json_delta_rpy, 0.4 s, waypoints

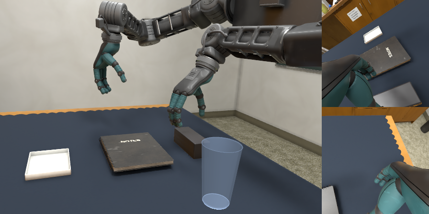R 430 -337 160, -16 49 -86, 27 -82 -51, 80, tips 15 -1 125, 21 94 126, 4 94 125, -13 95 122. L 348 -73 104, -15 3 -99, -97 18 15, 80, tips 15 1 124, 21 -94 126, 4 -94 125, -13 -95 122. Base. Camera 889 413 316, -65 -72 -25, -75 66 4

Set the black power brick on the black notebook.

{"right": {"position": {"x": -6.4, "y": -20.6, "z": 11.1}, "rotation": {"roll": -1.3, "pitch": -0.6, "yaw": 7.0}, "thumb": {"thumb_x": 0.0, "thumb_y": 0.4, "thumb_z": -0.1}, "index": {"index_x": 0.0, "index_y": 0.2, "index_z": 0.0}, "middle": {"middle_x": 0.0, "middle_y": -0.5, "middle_z": 0.4}, "ring": {"ring_x": 0.0, "ring_y": -0.1, "ring_z": 0.0}}, "left": {"position": {"x": -21.0, "y": -2.9, "z": -12.3}, "rotation": {"roll": -0.6, "pitch": -3.4, "yaw": -9.4}, "index": {"index_x": -0.1, "index_y": 0.6, "index_z": -0.1}, "middle": {"middle_x": 0.1, "middle_y": 0.5, "middle_z": 0.0}, "ring": {"ring_x": 0.0, "ring_y": -0.6, "ring_z": 0.0}}, "base": {"forward": -0.1, "left": -0.2, "turn_left": 0.0}}
